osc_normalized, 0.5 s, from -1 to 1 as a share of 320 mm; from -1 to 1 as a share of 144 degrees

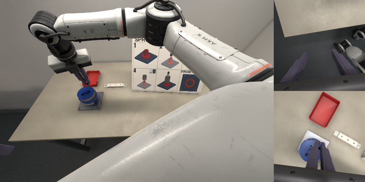R 549 16 128, 18 -2 -98, -12 -99 0, 7. L 362 300 173, 0 0 -100, -48 -88 0, 75. Base. Head -30 53. Camera 134 -37 489, 52 -30 -80, -50 -86 0

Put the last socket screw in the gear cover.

[0.001, 0.082, -0.049, -0.002, -0.004, 0.049, 1.00, 0.000, 0.000, 0.000, 0.000, 0.000, 0.000, -0.17, 0.000, 0.000, 0.000, 0.000, 0.000]
